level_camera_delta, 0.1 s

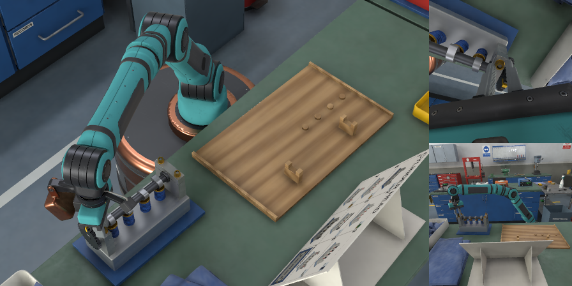R -288 1363 899, 0 100 0, -14 0 -99, 18. Camera 1533, -2 77 64, 100 2 0

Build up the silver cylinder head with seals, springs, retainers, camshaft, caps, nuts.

R501498500500492500509
